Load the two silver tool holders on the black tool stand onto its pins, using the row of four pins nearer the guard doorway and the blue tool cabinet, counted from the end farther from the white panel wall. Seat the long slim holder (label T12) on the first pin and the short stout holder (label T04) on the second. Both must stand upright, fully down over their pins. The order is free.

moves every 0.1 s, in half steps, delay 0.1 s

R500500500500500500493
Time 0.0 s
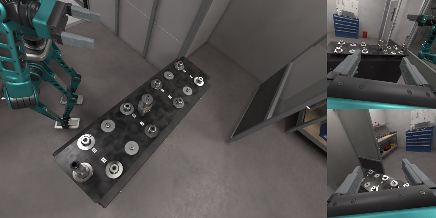C556 R476580355600507504504505400094e412646331 L451610483553507415415494447094e389658570

R507510498501502504500
R517524500500504511500
R530540498500506520500
R541556498502508527500
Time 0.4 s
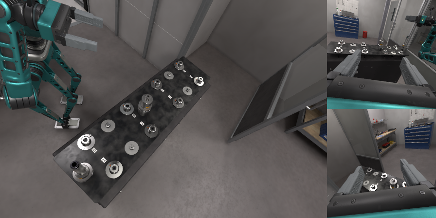C556 R478582354599511503502505400087e412645331 L451610482553507415415494447094e389658570

R548566496503508531500
R549568498503508531500
R549568498503510534500
R548570496503510534500e508468494
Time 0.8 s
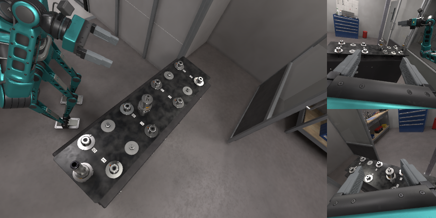C556 R489598354593536497494507400087e410641328 L451610482553507415415494447094e389658570

R547570495502510532500e521478504
R549570498502510532500e537486514
R548568499503510534500
R547568498505510532500
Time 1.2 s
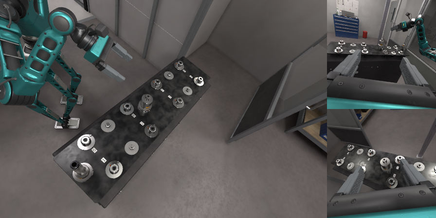C556 R500613353580559491484506402087e414636329 L451610482553507415415494447094e389658570

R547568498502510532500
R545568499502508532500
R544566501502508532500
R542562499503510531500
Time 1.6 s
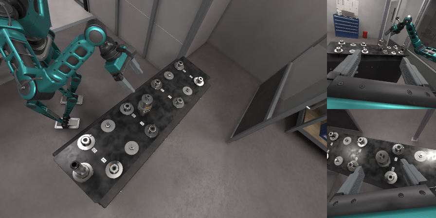C556 R510628353562577487476504403087e426636336 L451610483553507415415494447094e389658570

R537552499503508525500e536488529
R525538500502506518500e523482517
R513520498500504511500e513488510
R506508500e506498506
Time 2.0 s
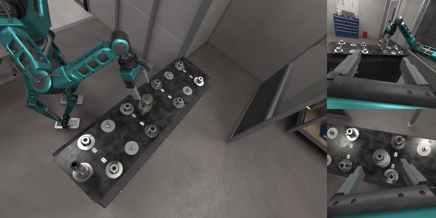C556 R517639352546588486470500405087e434634342 L451610483553507415415494447094e389658570

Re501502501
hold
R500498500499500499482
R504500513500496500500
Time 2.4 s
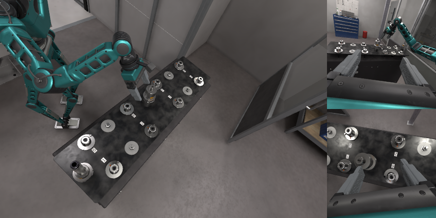C556 R518639352545588485470500405087e435633343 L451610482553507415415494447094e389659570

R513504532500492500500
R526518550500490500500
R538534562500488500500
R540548545500490500500
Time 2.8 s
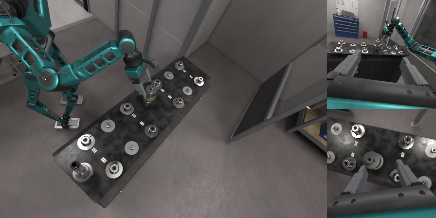C556 R522642360546588488476500403069e438634346 L451610483553507415415494447094e389658570

R534558516
R527554498
R521542495
R513524498
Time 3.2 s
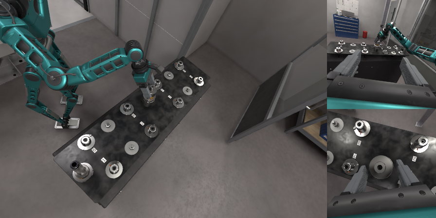C556 R529653364547588490479500402069e440638351 L451610482553507415415494447094e389658570

R504510499
hold
R499498499501500499460
R500498500501500499460
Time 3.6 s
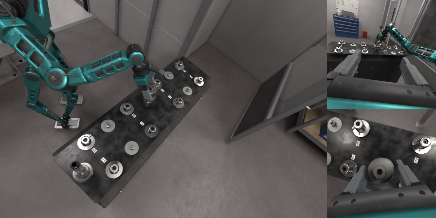C556 R530656364547588490479500402069e441639351 L451610482553507415415494447094e389658570

R500500500500500500460
R500500500500500500460
R500500500500500500460
R500500500500500500490
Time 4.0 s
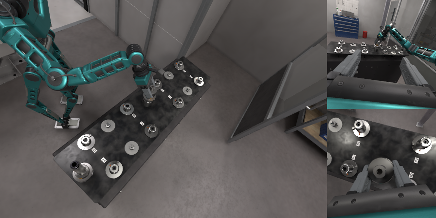C556 R530655364547588490479500402052e440639351 L451610482553507415415494447094e389658570

R500500500500500500490
R500500500500500500490
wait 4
R500478500
R501454499
R503418489
R502394477500502494500
R503408445500510494500
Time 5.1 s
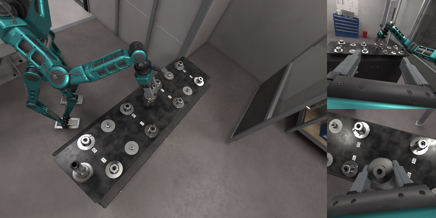C556 R531650362545589490479500402052e442635352 L451610482553507415415494447094e389658570

R511446414499516496500
R517474394499518496500
R515484398500516497500
R514480402500516497500
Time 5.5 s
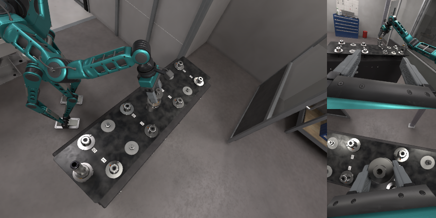C556 R533639348545588486471500404052e444626352 L451610482553507415415494447094e389658570

R513482412500516497500
R509492436497512497500
R505500466497506497500
R501494490
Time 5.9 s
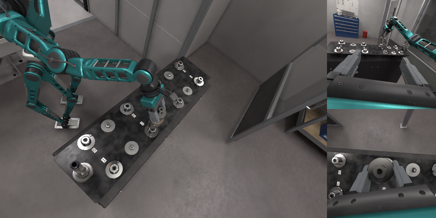C556 R537641325542588481458500409052e446616355 L451610482553507415415494447094e389658570

R500484503
hold
hold
hold
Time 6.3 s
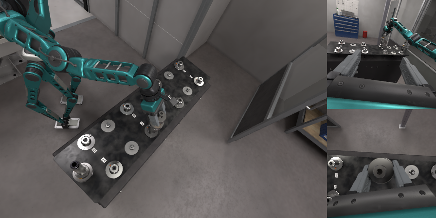C556 R538643323543588480458500409052e447616356 L451610482553507415415494447094e389658570

hold
R496480504
R494478506
R496478504
R496480504
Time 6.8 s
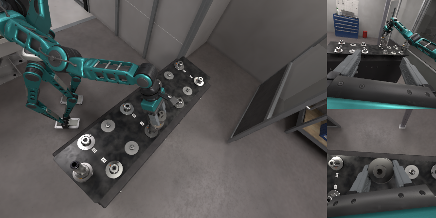C556 R538642324543588480458500409052e447616356 L451610482553507415415494447094e389658570

hold
hold
hold
R497498503
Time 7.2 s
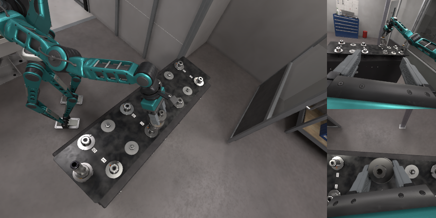C556 R537641324543588480458500409052e447616356 L451610482553507415415494447094e389658570

R497510503
R497514503
R496512501
R496510504
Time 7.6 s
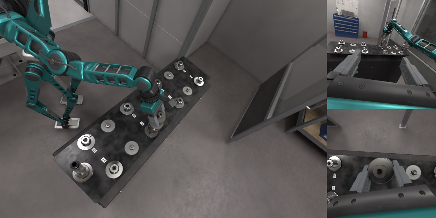C556 R538646324543588480458500409052e446619355 L451610482553507415415494447094e389658570

R496512504
R496512504
R496510504
R496498504
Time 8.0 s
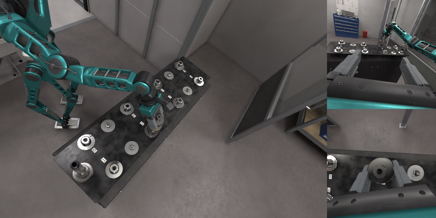C556 R538652324543588480458500409052e445623353 L451610482553507415415494447094e389658570

hold
hold
hold
R499496501501500499516
hold
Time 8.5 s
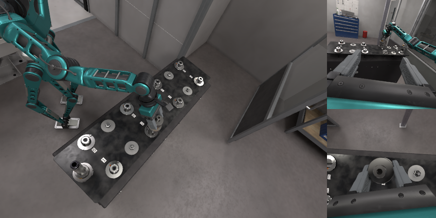C556 R538653324543588480458500409052e445624353 L451610482553507415415494447094e389658570

hold
R497496503500500500500
hold
hold
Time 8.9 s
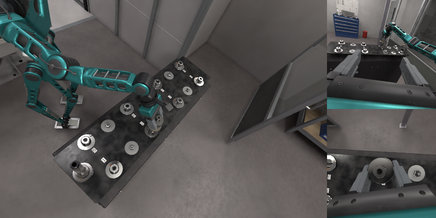C556 R538653324544588480458500409056e445624353 L451610482553507415415494447094e389658570

hold
R500508497
hold
hold
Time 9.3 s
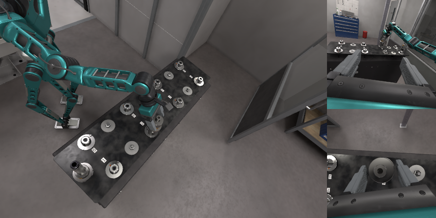C556 R538653324543588480458500409068e445624353 L451610482553507415415494447094e389658570

hold
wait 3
R500504497
R500506497
R500504497
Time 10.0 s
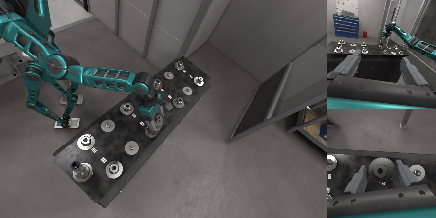C556 R537653324543588480458500409068e445624353 L451610483553507415415494447094e389658570

hold
R500500500
hold
R499498501500500500520
R492484503
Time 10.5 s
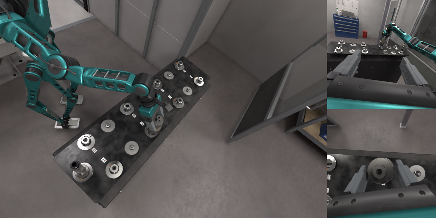C556 R538654324543588480458500409068e445624353 L451610483553507415415494447094e389658570

R483466506e491506489
R472446512
R462430513
R448426497500506500500
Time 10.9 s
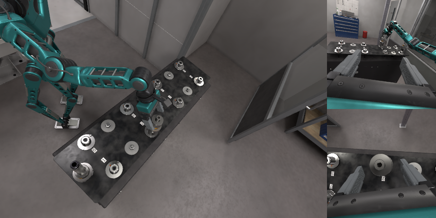C556 R534647325544588480458500409088e443625350 L451610483553507415415494447094e389658570

R437434476500512500474
R430448454500514500500
R428458442500516500500
R425466436499520499500
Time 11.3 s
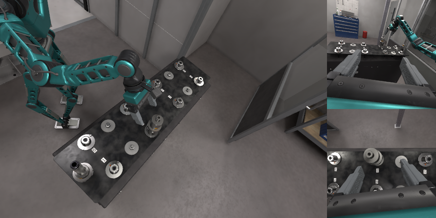C556 R521632321542587476451500413083e436623342 L451610483553507415415494447094e389658570

R425470436499522499500
R424474435499522499500
R423476433499522499500
R423480433499520499500
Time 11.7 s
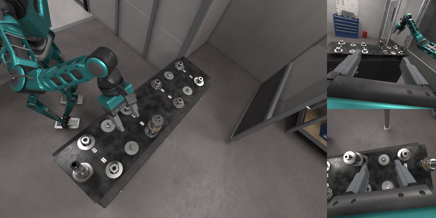C556 R504625307539586469438500421062e425623333 L451610483553507415415494447094e389658570

R424484435500518500500
R423486433500518500500
R423488433499518499500
R425490436499514499500
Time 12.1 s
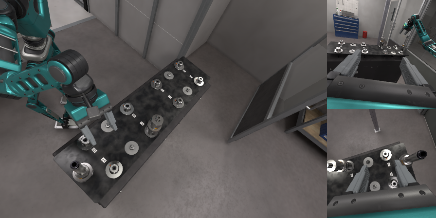C556 R489622294536586463428500430062e412621326 L451610483553507415415494447094e389658570

R430492440499512499500
R443496453500510500500
R461496468500508500500
R480498483
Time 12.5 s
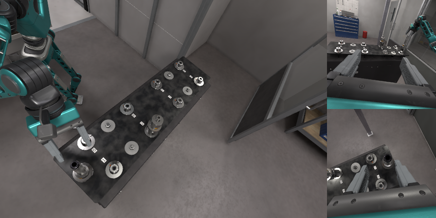C556 R472620279532585459421500439062e399618321 L451610482553507415415494447094e389658570

hold
hold
R500500500
R501502499500500500482
R506518491
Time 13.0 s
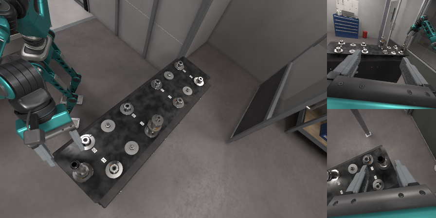C556 R469619277531585458420500440062e397617321 L451610482553507415415494447094e389658570

R512536481
R517550474
R521556473
R518546476
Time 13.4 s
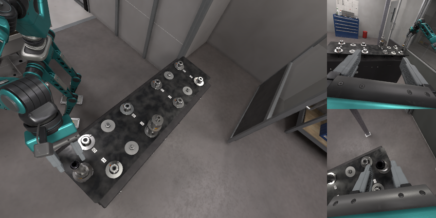C556 R472628273531585458420500440044e396617321 L451610483553507415415494447094e389658570

R514534483
R508518491
hold
R500500500
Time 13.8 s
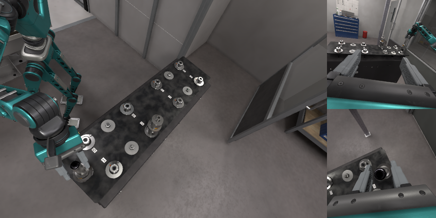C556 R475634270531585458420500440044e396618321 L451610482553507415415494447094e389658570

R499500501500500500460
R500500500500500500460
R500500500500500500460
R500500500500500500464
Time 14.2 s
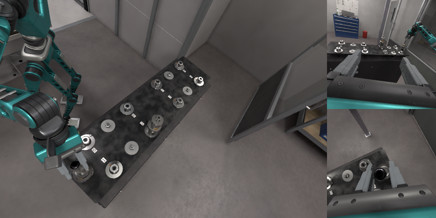C556 R475634270531585458420500440036e396618321 L451610483553507415415494447094e389658570

hold
hold
hold
hold
R499480499
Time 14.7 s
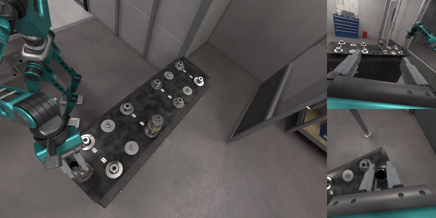C556 R475634270532585458420501440026e396618321 L451610483553507415415494447094e389658570

R500458500
R509422503
R523402511
R554412525500492494500
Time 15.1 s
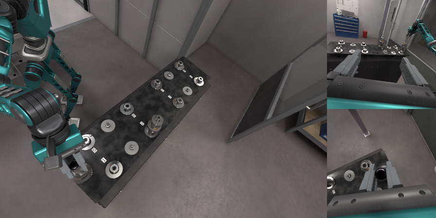C556 R476626269530586459420499440025e405620323 L451610482553507415415494447094e389658570

R584444528499486496500e580448544
R599468529498484493500e564440543
R591480524497486494500e555438547
R565490522496488496500e539456535
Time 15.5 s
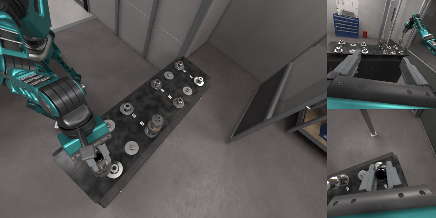C556 R494619273534586463425501433026e423611332 L451610482553507415415494447094e389658570

R537496516
R513494510499496499500
R503486508
R500482508
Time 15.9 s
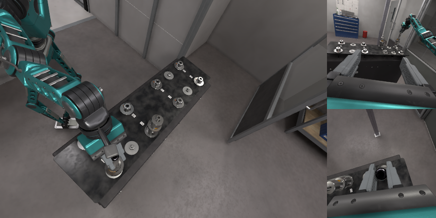C556 R501622275536586464428501430026e429606337 L451610482553508415415494447094e389658570

hold
hold
hold
hold
R496482507
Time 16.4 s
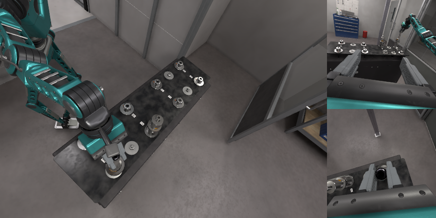C556 R502621275537586463429501430026e429605338 L451610482553507415415494447094e389658570

R494480509
R494480509
hold
R494486506499500499500
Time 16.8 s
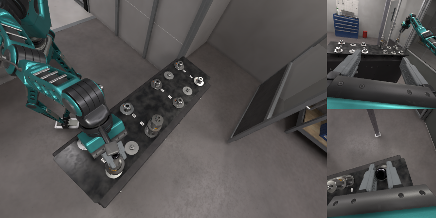C556 R502620276537585463429501430026e429605337 L451610482553507415415494447094e389658570

hold
hold
R497500506
R497512506
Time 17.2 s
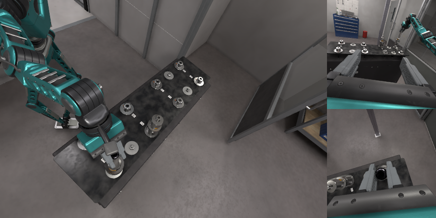C556 R501620276537585463428501430026e428606337 L451610482553507415415494447094e389658570

R496516504500500500500
R493514504
R496512507
R494512506
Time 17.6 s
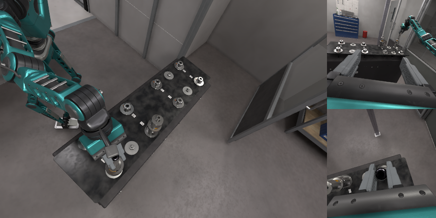C556 R501626276537585463429500430026e426611334 L451610482553507415415494447094e389658570

R496514504
R496510504
R496500504
hold
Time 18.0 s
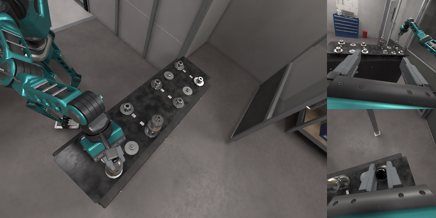C556 R501632276537585463429500430026e424615332 L451610482553507415415494447094e389658570

hold
hold
R497500503500500500515
R497500503500500500514
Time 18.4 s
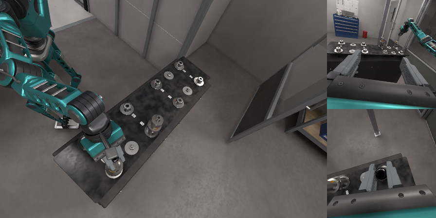C556 R501632276537585463429500430026e424615332 L451610482553507415415494447094e389658570

hold
hold
R494494503501500501522
R489476511
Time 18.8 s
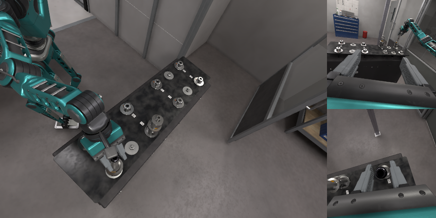C556 R501632276537585463429501430040e424615332 L451610482553507415415494447094e389658570

R481454520
R469434529
R464420535
R464418535
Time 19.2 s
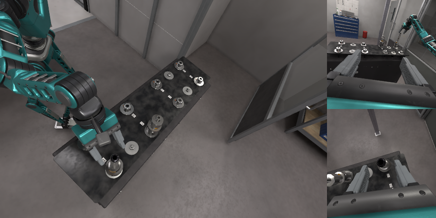C556 R496620282537585463429501430062e421614330 L451610482553507415415494447094e389658570

R471430530
R478450523
R486470514
R494488506
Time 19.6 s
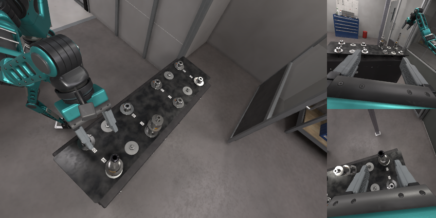C556 R490607287537585463429501430062e420609330 L451610483553507415415494447094e389658570

hold
R501500499
hold
hold
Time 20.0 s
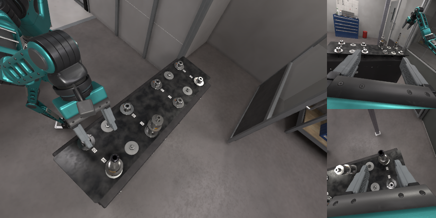C556 R489605288537585463429501430062e420609331 L451610482553507415415494447094e389658570

hold
hold
R501504499
R503506497
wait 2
